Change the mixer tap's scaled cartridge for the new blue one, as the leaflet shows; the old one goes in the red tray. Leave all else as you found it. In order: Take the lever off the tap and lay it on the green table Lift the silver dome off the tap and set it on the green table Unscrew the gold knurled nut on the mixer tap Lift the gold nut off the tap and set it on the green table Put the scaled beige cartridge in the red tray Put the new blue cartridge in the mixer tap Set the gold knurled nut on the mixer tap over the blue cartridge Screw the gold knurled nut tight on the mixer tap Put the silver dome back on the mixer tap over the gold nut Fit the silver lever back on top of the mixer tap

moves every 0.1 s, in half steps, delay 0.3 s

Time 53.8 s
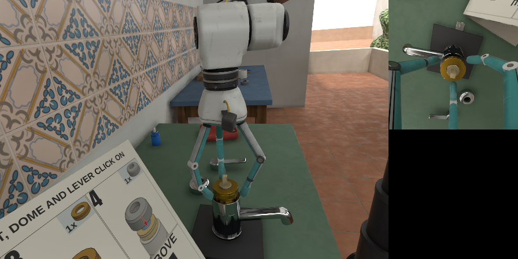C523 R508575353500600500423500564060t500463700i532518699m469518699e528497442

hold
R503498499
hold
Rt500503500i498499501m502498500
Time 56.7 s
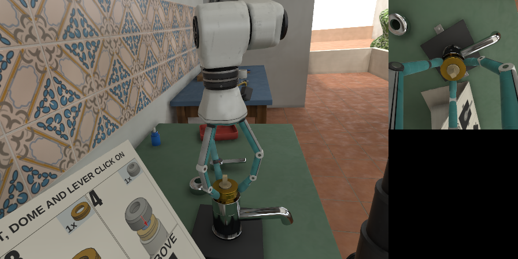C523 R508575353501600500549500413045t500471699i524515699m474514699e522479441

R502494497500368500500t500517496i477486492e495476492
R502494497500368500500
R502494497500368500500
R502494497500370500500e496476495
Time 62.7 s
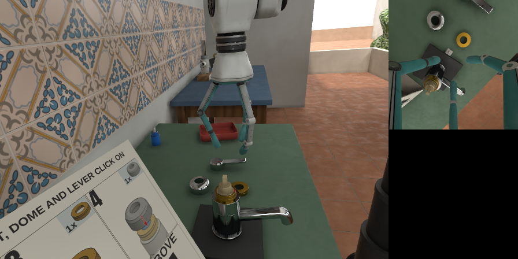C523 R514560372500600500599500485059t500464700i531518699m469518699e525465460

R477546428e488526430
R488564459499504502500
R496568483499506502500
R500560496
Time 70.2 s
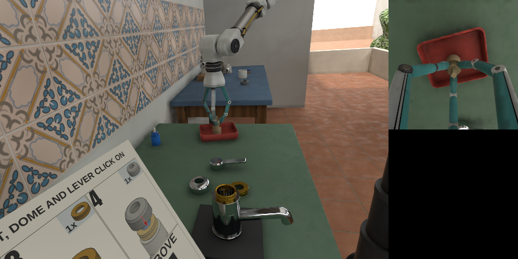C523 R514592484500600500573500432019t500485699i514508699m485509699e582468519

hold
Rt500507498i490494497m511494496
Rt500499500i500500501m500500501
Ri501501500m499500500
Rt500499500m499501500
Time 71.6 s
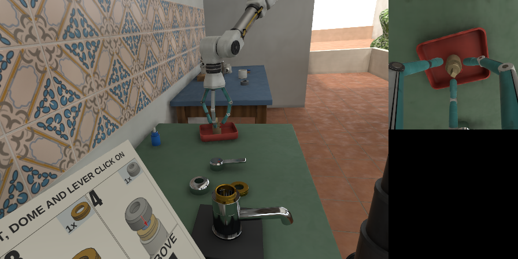C523 R514592484500600500573500432052t500468699i527516699m472516699e582468519

R504456498
R498438496
R491434496500502500500
R468444491499506502500
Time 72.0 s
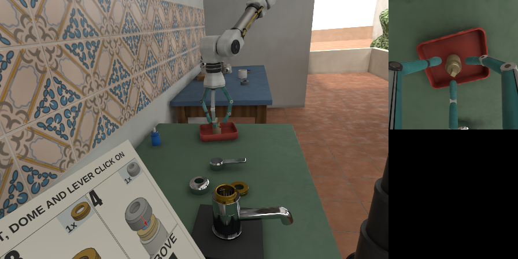C523 R514589484500600500574500432053t500467699i528517699m471517699e583467519

R437458487501514503500
R408472481501520506500
R387482476502524508500
R378488475502524508500
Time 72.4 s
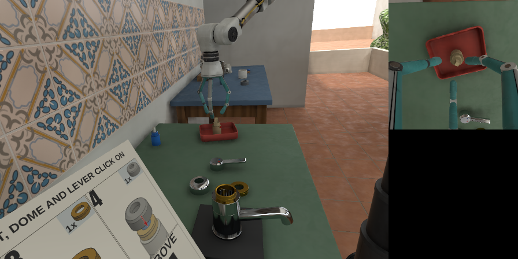C523 R508580483499600500571501430053t500467699i528517699m471517699e583466519

R376492474502526511500e410506451
R376496474502526511500e407504445
R376498474501526513500
R376500474500526512500
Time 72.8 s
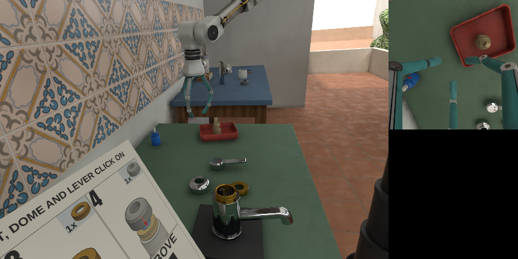C523 R487578479495600501560504420053t500467699i528517699m471517699e568467512

R378502475500526512500
R388506478500524512500
R408506481499518509500
R438504486500512507500e457510453
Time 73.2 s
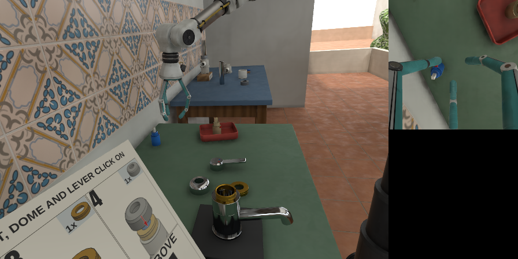C523 R465578475489599502546507412053t500467699i528517699m471517699e553469501

R468500491e474506471
hold
hold
hold
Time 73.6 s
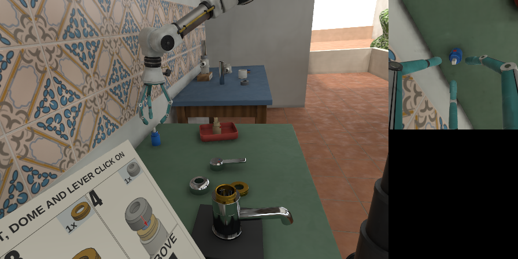C523 R451580472485599503538508408053t500467699i528517699m471517699e544471492

R507518500
R509538501
R511554502500498500500
R507554500
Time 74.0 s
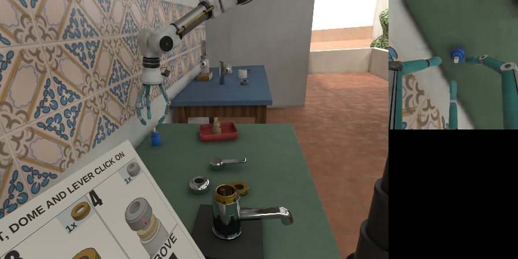C523 R451580472485599503538509408053t500467699i528517699m471517699e544471492

R506546499500498500500
R504532498
R504516498
R504504498
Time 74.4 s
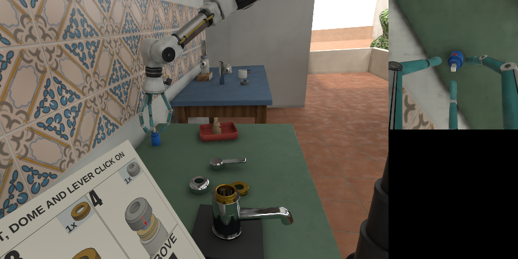C523 R452590473485599503539508408053t500467699i528517699m471517699e543476490

hold
hold
hold
hold
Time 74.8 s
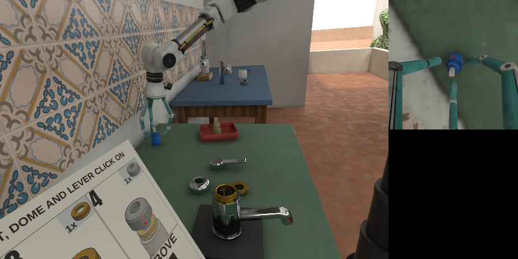C523 R452593473485599503539509408053t500467699i528517699m471517699e543477489

R504496498
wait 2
Rt500505500i495497500m504498500
Rt500511500i491494500m509495500
Rt500512500i490494500m510494500
Rt500512500i490494500m510494500
Rt500505500i491495500m510495500
Rt500505500i496498500m504498500
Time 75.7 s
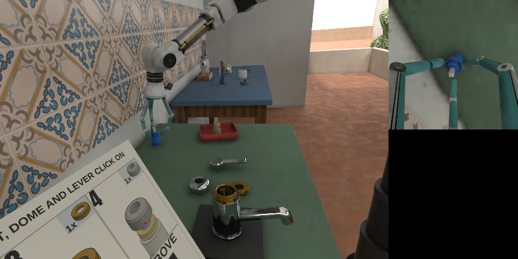C523 R452593473485599503539509408034t500478699i520511699m479512699e543477490

Rt500503499i496498499m503498499
Rt500509497i489494496m510495496
Rt500511496i486492494m514493494
hold
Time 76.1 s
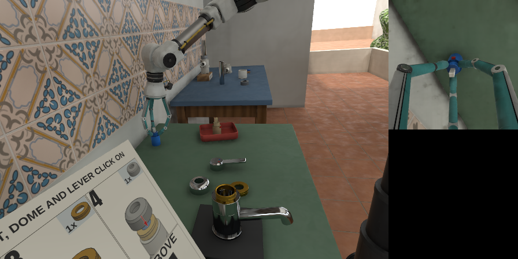C523 R452592473485599503539509408023t500483700i515509700m484509700e543477490

Rt500509497m512492495
hold
R504494498
R504492498
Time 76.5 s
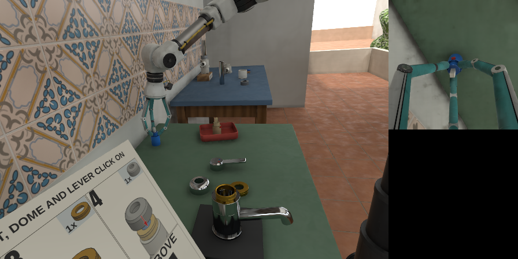C523 R452593473485599503539509408020t500485699i514508699m485509699e543477490

R504486498
R502478497
R501470498
R501462498
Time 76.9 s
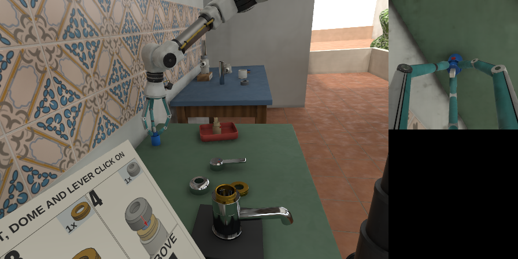C523 R452592473485599503539509408020t500485699i514508699m485509699e543477490

R503464499e499482504
hold
R504488498
hold
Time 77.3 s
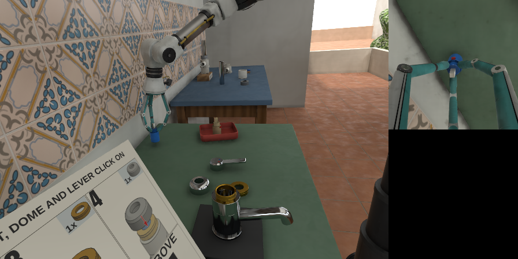C523 R452587473485599503539509408020t500485699i514508699m485509699e544474491

hold
R505466492
R509438482500504500500
R521414456500512500500
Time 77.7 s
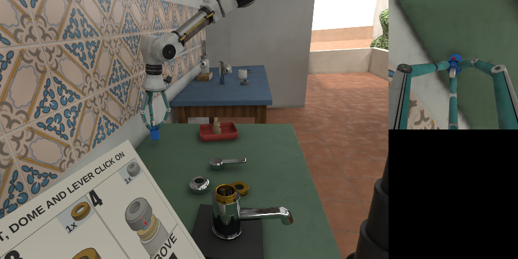C523 R452586473485599503539509408020t500485699i514508699m485509699e544473492

R535412432501518498500
R543420408499526497500
R550434394499532497500i487492495m514492495e495470497
R552448386499536497500t500511496i485491494m516491494
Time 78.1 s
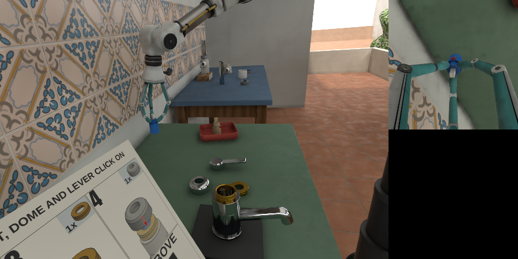C523 R455574467485599504534509406020t500485699i514508699m485509699e546468495

R556456381499536497500t500513496i483490493m518490493
R557466379499538497500i482490493m518489493
R555470378499538497500t500513496
R556476377498538499500e469496463
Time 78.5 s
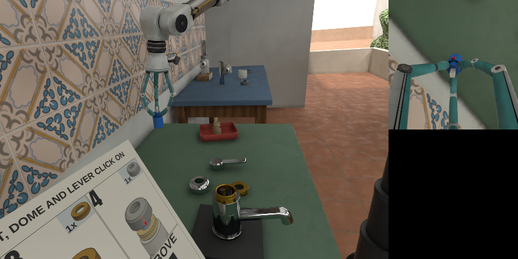C523 R464564448487599506514508401020t500485699i514508699m485509699e545464494

R556480377498538499500e465494456
R559484376499538497500e463496450
R558484378499538497500e460498443
R557490375499538497500e457500434
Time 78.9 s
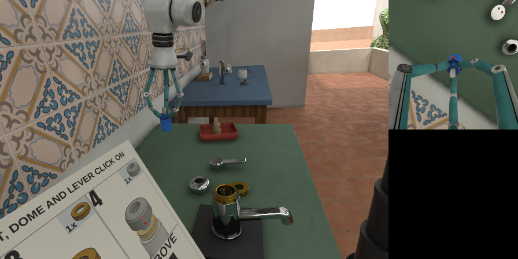C523 R473560427489599508491508401019t500485699i514508699m485509699e540463487

R557492375500538500500
R556492377500536500500
R559494376500536500500
R558498378501538498500
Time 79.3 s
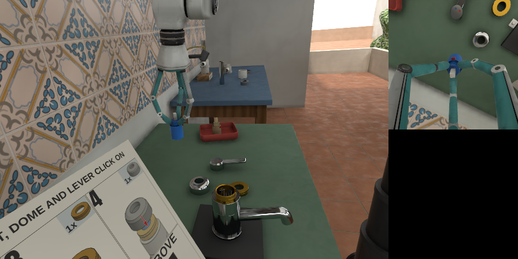C523 R483559406493599511469508405019t500485699i514508699m485509699e532463475

R559500376502538501500i481491492e463510402
R556500377502538501500e467506397
R557502375502536501500
R558504378502534501500
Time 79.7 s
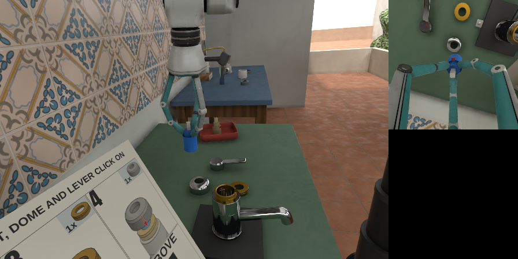C523 R493559385495599513448509415019t500485699i514508699m485509699e525465460

R556506381502528501500
R548508397500522500500
R538506420500514500500
R524504451499508502500
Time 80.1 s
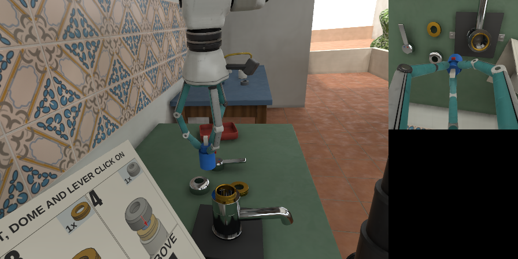C523 R503560364497599515432509427019t500485699i513508699m484509699e521467440

hold
hold
Rt500512496m519489492
hold
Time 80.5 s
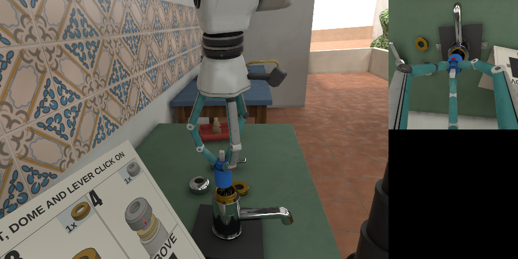C523 R508561353498599515427509432019t500485699i513508699m484509699e520469431

hold
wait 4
R504504498498500499500
R505508496496500499500
R505512496496498499500
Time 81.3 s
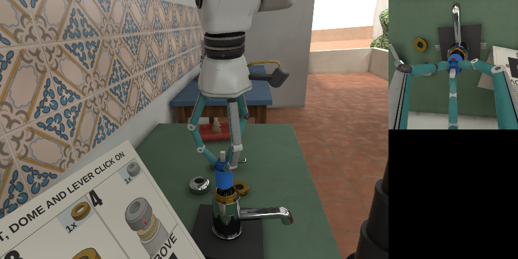C523 R508561353498599515427509432019t500485698i513508699m484508699e520469431

R504512498
R504514498
R504512498
R504512498
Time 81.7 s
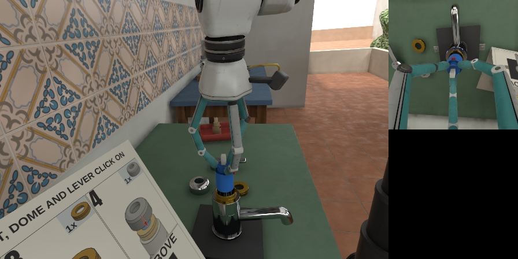C523 R508563353498599513428508431019t500485698i513508699m484508699e520471432

R503510499
R501508498
hold
Ri482491493m520490492
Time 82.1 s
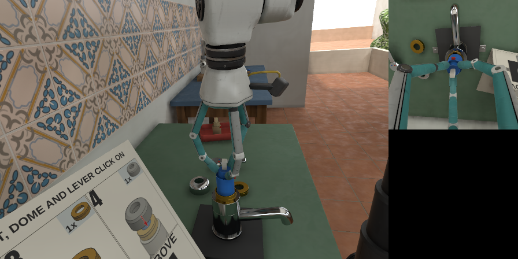C523 R508565353498599513428508431019t500485698i513508699m484508699e521472432

hold
hold
R503506499
R503516499
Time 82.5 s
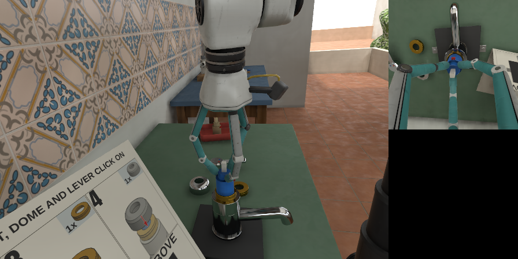C523 R508566353498599513428507431019t500485698i514508699m485509699e521473432

R503524499
R504526498
R502522497
R501518498
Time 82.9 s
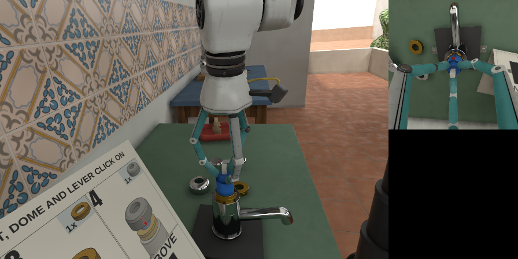C523 R508569353498599513428508431019t500485698i514508699m485509699e521474432

R503514499
R503514499
R504512498
R502510497
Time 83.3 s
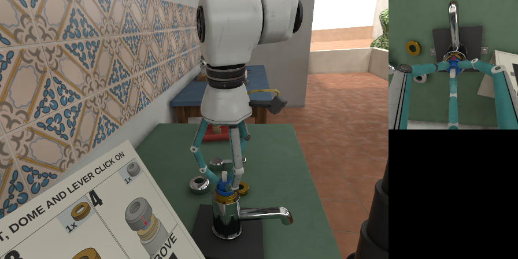C523 R508573353498599513428508431019t500485698i514508699m485509699e521476431

R501506498
hold
R501504498
hold
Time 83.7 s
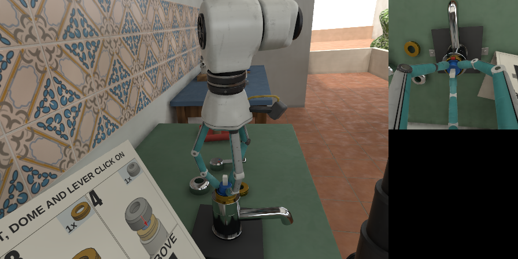C523 R508574353498599513428507431019t500485699i514508699m485509699e521477431

hold
Rt500506498i491496497m510495497
Rt500501500i500500501m501500500
Rt500499500i501501500m499501500
Rt500499500i502501500m499501500
Rt500498500i502502500m499501500
Rt500498500i503502501m498501500
Rt500491500i511507502m493504500
Rt500486500i518511502m488507500
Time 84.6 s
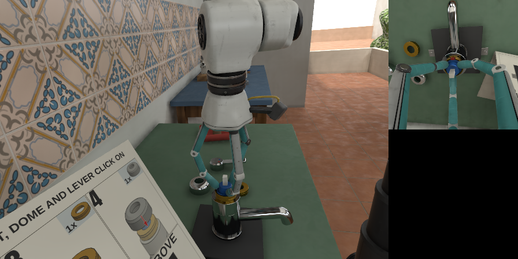C523 R508575352498599512428507431023t500482699i514507698m482510699e521478431

Rt500483501i526516502m486509501
Rt500487500i527516501m489507500
Rt500492500i507504500
Ri497498500
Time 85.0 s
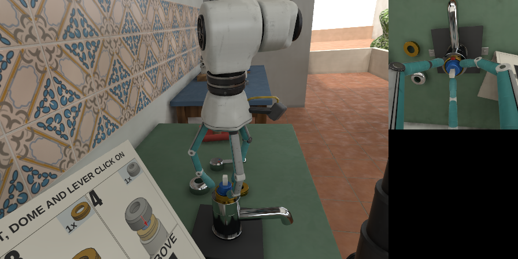C523 R508575353498599512428507431056t500466699i531518700m470517699e521478431

R503482499i494496500
R503456499
R503432499500498500500e495458511
R503420502498492499500
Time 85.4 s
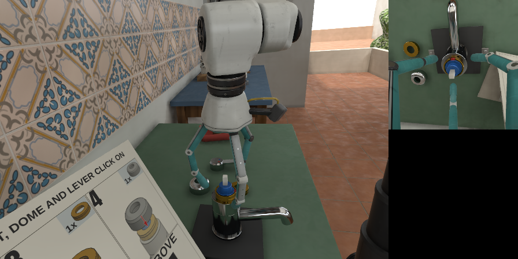C523 R508575353498599513428508431071t500459699i537521699m464521699e521478431

R507420512499476497500
R513426525500452493500
R516440541499428490500
R521458556498410489500
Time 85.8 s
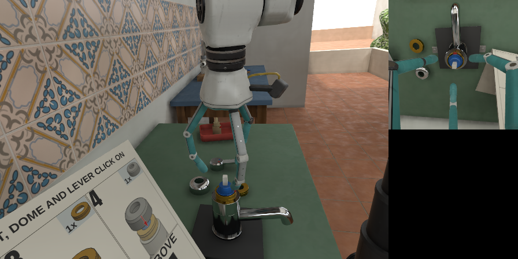C523 R509562353498599512432507427070t500459699i537521699m464521699e520470434

R523480567498400489500e512478581
R525502571498394489500e516490582
R526520570498392489500e518498579
R524532563498390489500
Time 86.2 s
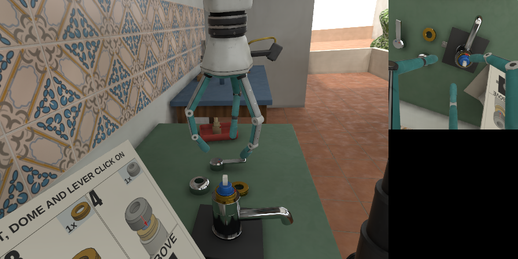C523 R511554362498600509475509404070t500459699i537521699m464521699e521465445

R524546559497390491500
R520550554495392492500
R519556548497392493500e520518554
R518562542496390495500e518514542
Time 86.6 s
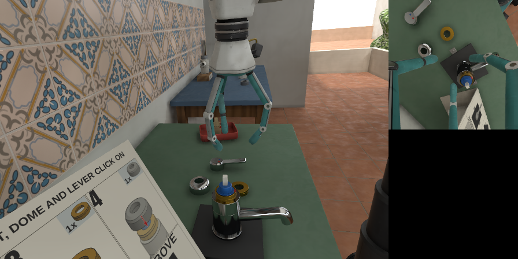C523 R515559374499600506540506408070t500459699i536521699m464521699e524466458

R515564539496390495500e518520538
R515568536496390495500e516518534
R514568533495394497500
R514572530496398499500
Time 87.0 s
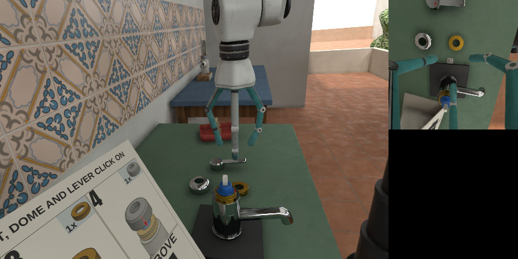C523 R518570382500600503588502452070t500459699i536521699m464521699e528469466

R511568526496412499500
R510564521497434501500
R507550514497458501500
hold
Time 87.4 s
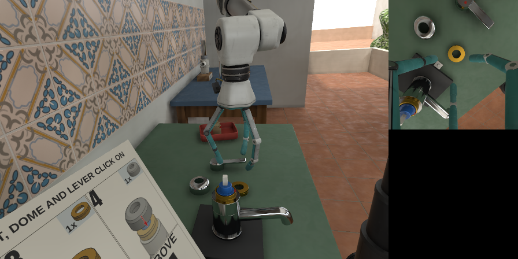C523 R520583388500600501599500511070t500459699i536521699m464521699e530473470

R502510504
R503500499
hold
hold
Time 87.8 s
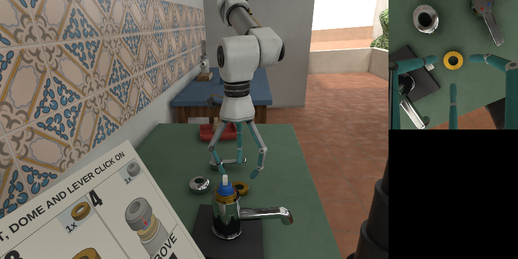C523 R520589390500600500596500529070t500459699i536521699m464521699e531475471

R502522497
R502546497
R504562498
R502562497
R504548498
